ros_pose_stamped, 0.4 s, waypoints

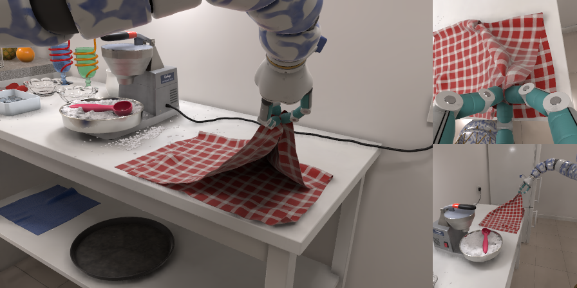R 505 -607 193, 56 27 -79, -46 -69 -56, 2, tips 0 -10 144, 8 4 143, -7 4 143. Camera -137 -893 406, 78 51 -36, 56 -83 3
pose: {position: {x: 0.5048, y: -0.6068, z: 0.1928}, orientation: {x: -0.889, y: 0.321, z: -0.229, w: 0.232}}
gripper: {position: 0.0018}
thumb: {thumb_x: 0.0000, thumb_y: -0.0099, thumb_z: 0.1436}
index: {index_x: 0.0080, index_y: 0.0041, index_z: 0.1432}
middle: {middle_x: -0.0068, middle_y: 0.0038, middle_z: 0.1433}

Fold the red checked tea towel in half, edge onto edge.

pose: {position: {x: 0.4922, y: -0.6292, z: 0.1665}, orientation: {x: -0.874, y: 0.316, z: -0.248, w: 0.274}}
gripper: {position: 0.0301}
thumb: {thumb_x: 0.0000, thumb_y: 0.0151, thumb_z: 0.1259}
index: {index_x: -0.0227, index_y: -0.0135, index_z: 0.1147}
middle: {middle_x: 0.0240, middle_y: -0.0142, middle_z: 0.1138}
